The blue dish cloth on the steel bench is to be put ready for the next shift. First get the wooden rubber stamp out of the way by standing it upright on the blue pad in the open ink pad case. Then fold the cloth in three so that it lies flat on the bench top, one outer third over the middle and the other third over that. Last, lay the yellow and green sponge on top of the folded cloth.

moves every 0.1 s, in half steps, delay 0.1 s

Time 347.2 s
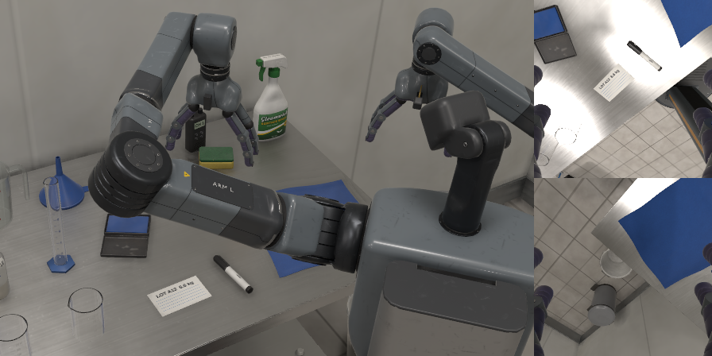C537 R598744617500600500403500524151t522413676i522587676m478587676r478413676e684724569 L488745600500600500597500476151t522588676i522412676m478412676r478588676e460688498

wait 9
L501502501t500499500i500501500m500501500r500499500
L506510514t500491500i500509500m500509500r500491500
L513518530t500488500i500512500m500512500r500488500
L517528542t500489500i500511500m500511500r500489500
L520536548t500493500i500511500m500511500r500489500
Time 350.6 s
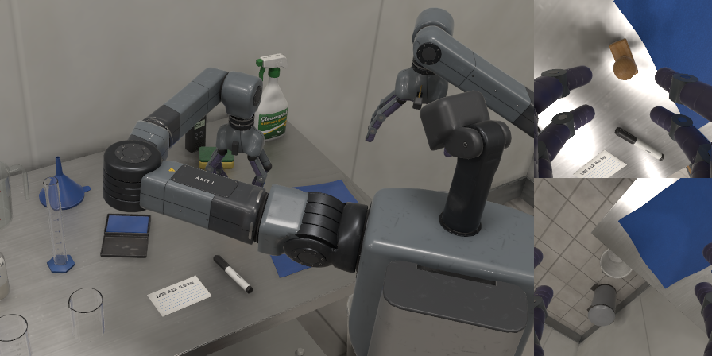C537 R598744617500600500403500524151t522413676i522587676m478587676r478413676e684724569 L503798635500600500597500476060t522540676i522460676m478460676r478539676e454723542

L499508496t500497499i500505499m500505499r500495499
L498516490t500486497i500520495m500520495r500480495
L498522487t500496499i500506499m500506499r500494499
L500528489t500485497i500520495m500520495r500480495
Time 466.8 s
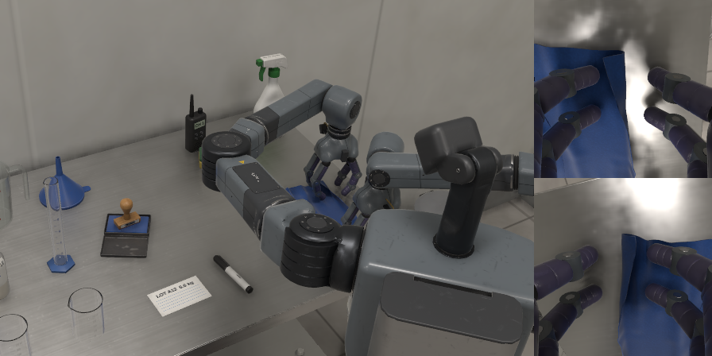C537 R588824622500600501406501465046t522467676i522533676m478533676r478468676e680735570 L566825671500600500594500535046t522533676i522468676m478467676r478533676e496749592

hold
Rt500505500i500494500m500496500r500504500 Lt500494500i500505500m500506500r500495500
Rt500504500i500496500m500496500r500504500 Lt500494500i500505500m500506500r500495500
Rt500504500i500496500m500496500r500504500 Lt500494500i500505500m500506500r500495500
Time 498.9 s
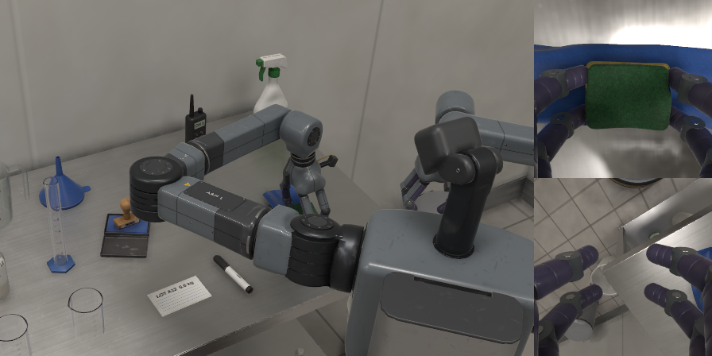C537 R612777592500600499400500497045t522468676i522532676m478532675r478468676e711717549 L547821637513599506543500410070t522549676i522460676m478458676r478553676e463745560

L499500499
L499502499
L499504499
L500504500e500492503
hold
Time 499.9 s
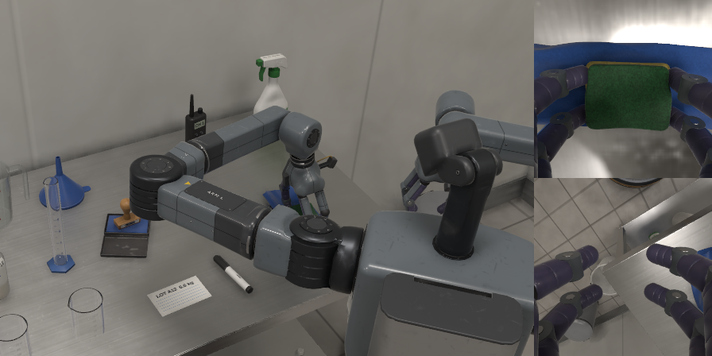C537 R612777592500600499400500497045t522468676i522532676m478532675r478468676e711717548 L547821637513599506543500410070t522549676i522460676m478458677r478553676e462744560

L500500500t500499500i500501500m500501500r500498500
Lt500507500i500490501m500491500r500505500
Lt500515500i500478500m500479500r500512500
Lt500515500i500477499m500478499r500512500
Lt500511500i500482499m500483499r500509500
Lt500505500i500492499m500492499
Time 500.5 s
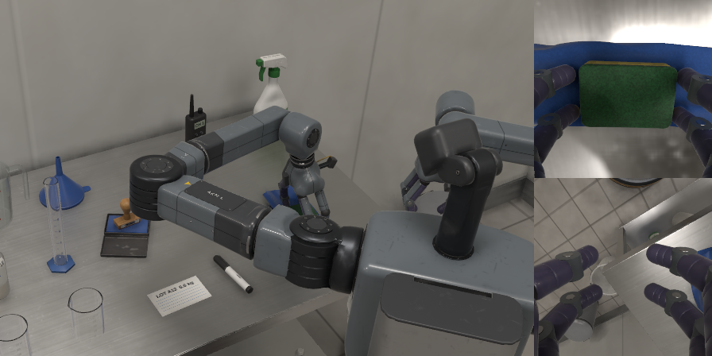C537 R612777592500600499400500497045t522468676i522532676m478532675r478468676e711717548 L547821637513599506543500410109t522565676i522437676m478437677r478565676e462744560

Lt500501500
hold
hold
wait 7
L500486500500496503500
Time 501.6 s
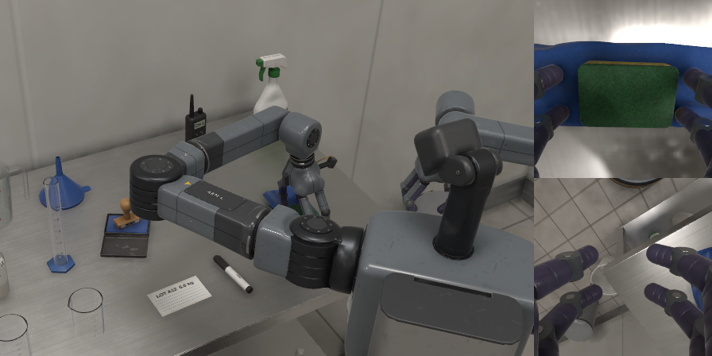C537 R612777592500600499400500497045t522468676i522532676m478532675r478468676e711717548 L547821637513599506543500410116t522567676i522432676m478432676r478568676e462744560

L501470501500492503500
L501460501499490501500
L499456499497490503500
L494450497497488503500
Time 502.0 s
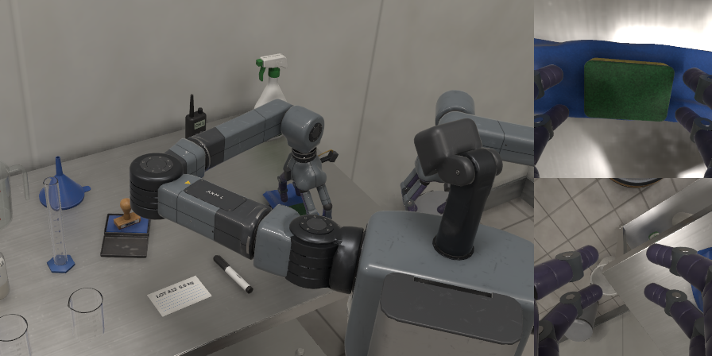C537 R612777592500600499400500497045t522468676i522532676m478532675r478468676e711717548 L547815638511599506549500413116t522567676i522432676m478432676r478568676e463743561

L489446497497488503500
L477442495497488503500
L469440492497486503500
L463446489497486503500
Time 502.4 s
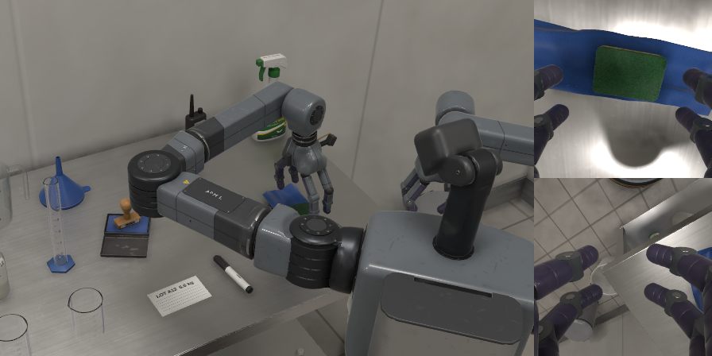C537 R612777592500600499400500497045t522468676i522532676m478532675r478468676e711717548 L543802637508600505557500418116t522567676i522432676m478432676r478568676e461741558

L460448489497486503500
L459450488496484504500
L456450485496484504500
L450454485497486503500
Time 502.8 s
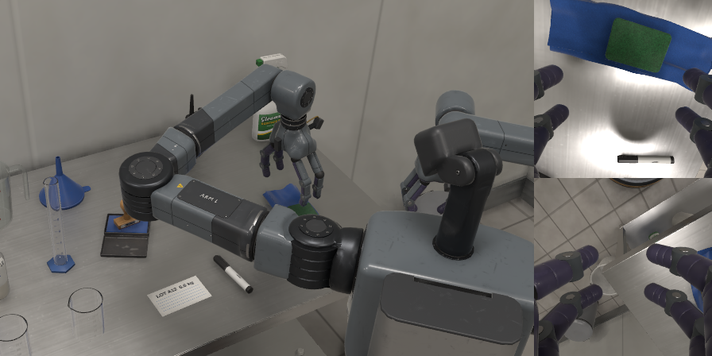C537 R612777592500600499400500497045t522468676i522532676m478532675r478468676e711717548 L534791634506600504566499425116t522567676i522432676m478432676r478568676e458739553

L446456486497486503500
L443460486496486504500
L443462486496486504500
L446468486496486504500
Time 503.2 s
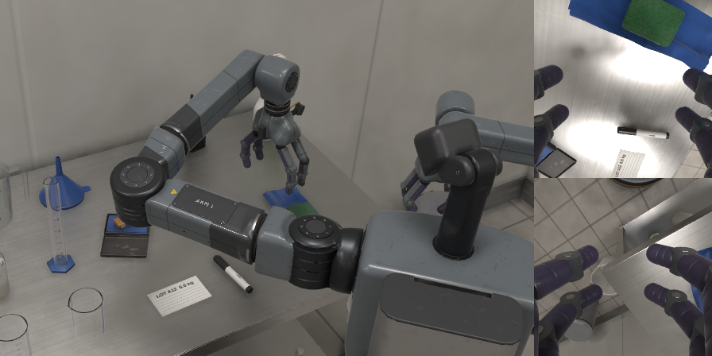C537 R612777592500600499400500497045t522468676i522532676m478532675r478468676e711717548 L521781630503600503574500433116t522567676i522432676m478432676r478568676e455738546

L448472485497488503500
L450476485497488503500
L452480483497488503500
L459484488497490503500
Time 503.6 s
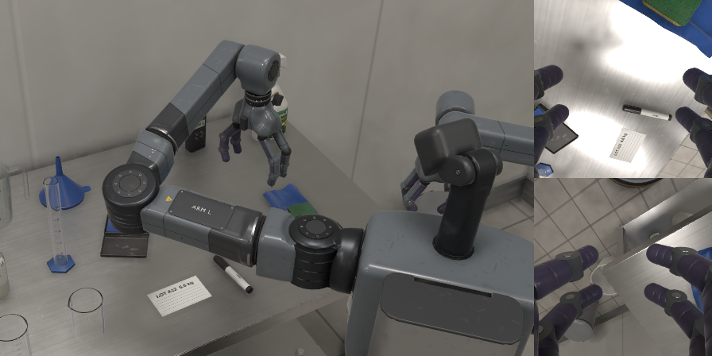C537 R612777592500600499400500497045t522468676i522532676m478532675r478468676e711717548 L510775627501600501581500441116t522567676i522432676m478432676r478568676e453737540

L467488490499492504500
L482494496
hold
hold
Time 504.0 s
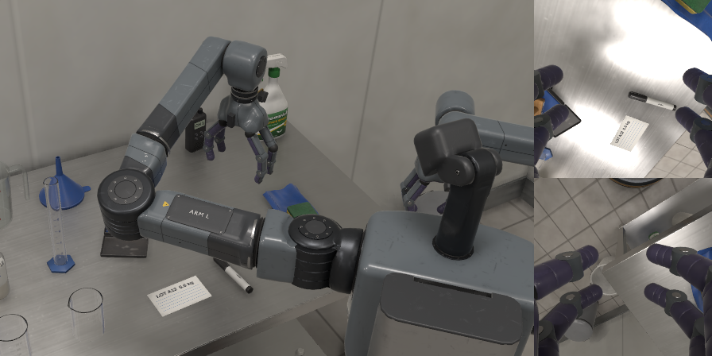C537 R612777592500600499400500497045t522468676i522532676m478532675r478468676e711717548 L504773625499600500583501445116t522567676i522432676m478432676r478568676e452737537

hold
hold
hold
hold
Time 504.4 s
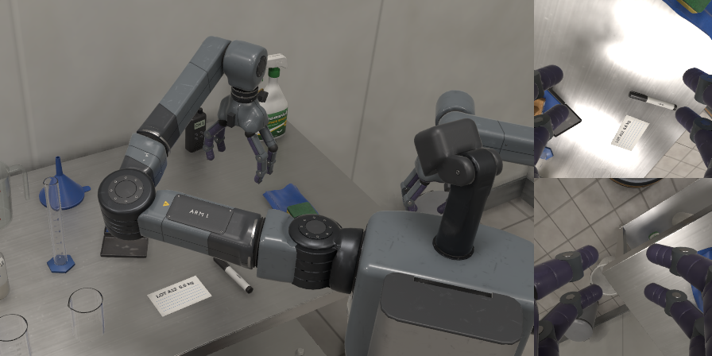C537 R612777592500600499400500497045t522468676i522532676m478532675r478468676e711717548 L504773625499600500583501445116t522567676i522432676m478432676r478568676e452737538

hold
hold
hold
hold
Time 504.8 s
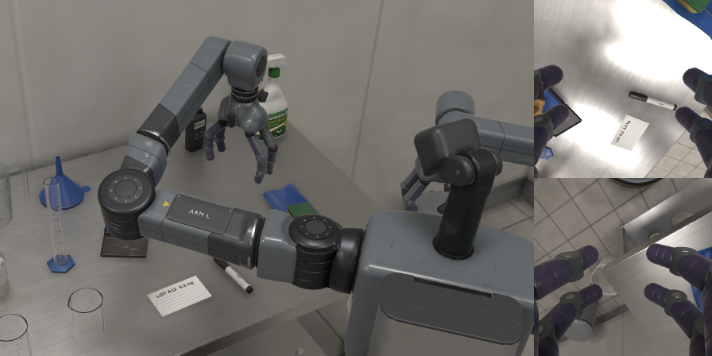C537 R612777592500600499400500497045t522468676i522532676m478532675r478468676e711717548 L504773625499600500583501445116t522567676i522432676m478432676r478568676e452737538

hold
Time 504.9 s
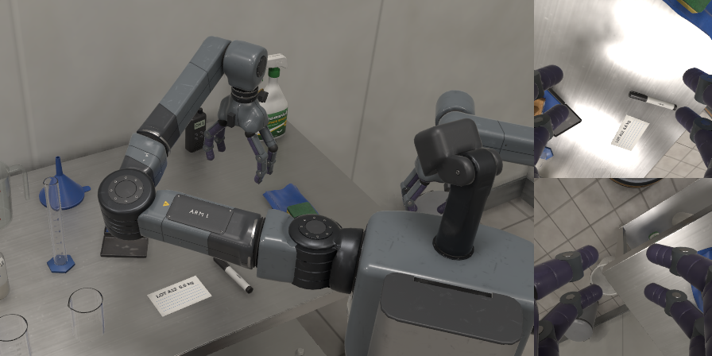C537 R612777592500600499400500497045t522468676i522532676m478532675r478468676e711717548 L504773625499600500583501445116t522567676i522432676m478432676r478568676e452737538

hold
L500498500
done
